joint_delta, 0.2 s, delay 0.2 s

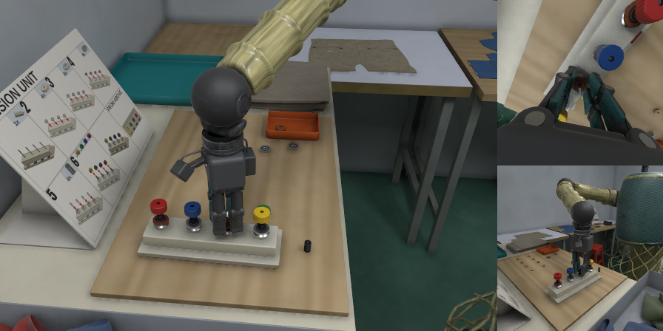R joints 97 -5 74 80 -79 -75 -136, 679 316 883, 0 0 -100, 62 -78 0, 25. Torso joints 630. Base. Camera 374 843 1426, 36 -73 -58, -90 -44 0

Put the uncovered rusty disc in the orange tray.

R524507522506519476498494 T501 B500500500
